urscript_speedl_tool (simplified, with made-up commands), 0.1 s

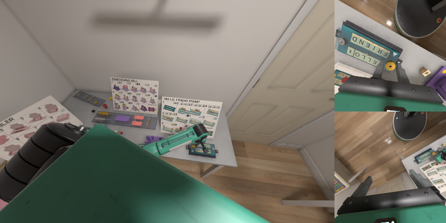R 528 332 36, 0 100 0, -88 0 48, 110. L 183 769 301, 0 100 0, -99 0 -16, 35. Base. Head 29 52. Camera 826, 0 78 62, 100 0 0

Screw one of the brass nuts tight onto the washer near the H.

right: speedl(in_tool([0.000, 0.000, 0.000, 0.00, 0.00, 0.00]), a=5)
right: rq_move(0)
left: speedl(in_tool([0.000, 0.000, 0.000, 0.00, 0.00, 0.00]), a=5)
left: rq_move(254)
set_base([0.000, 0.000, 0.00])
set_head([0.00, 0.00])
